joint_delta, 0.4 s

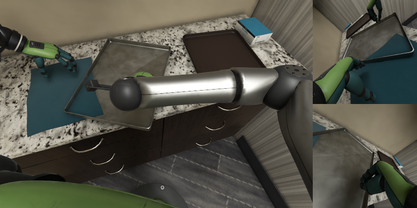R joints 80 -4 -96 105 35 -100 103, 423 162 61, 14 1 -99, 99 7 14, 1, tips 15 36 125, 21 51 126, 4 53 126, -12 53 122, -28 53 109. L joints 32 90 -44 88 127 -62 -71, 438 512 56, 1 -1 -100, -56 83 -1, 92, tips 15 8 124, 21 -98 127, 4 -101 125, -13 -102 122, -28 -101 104. Camera 117 20 518, 52 15 -84, 28 -96 0

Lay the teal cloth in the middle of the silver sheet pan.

R426507514490427489462499t501511497i500496498m500496499r500498500l500500500 L481482482483504527470501t500500501i500497499m500500500r500500500l500500500
